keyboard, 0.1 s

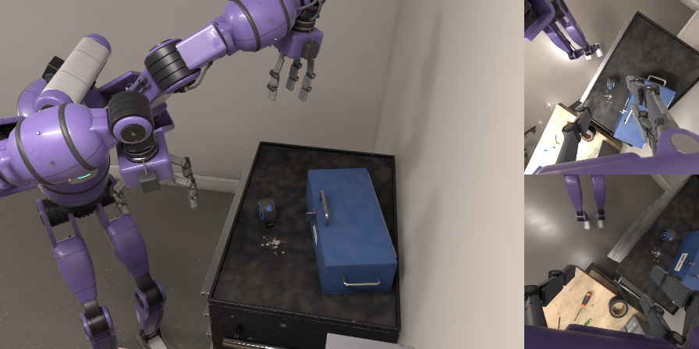R -215 681 753, 2 97 23, 96 -8 27, 121. L 56 603 1078, -18 98 0, 81 15 56, 64. Camera 1955, 0 63 78, 100 0 0

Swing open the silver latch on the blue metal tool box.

R> d14 f11 s2 i5 e6 x40 L> d4 f19 s15 k1 e3 x22
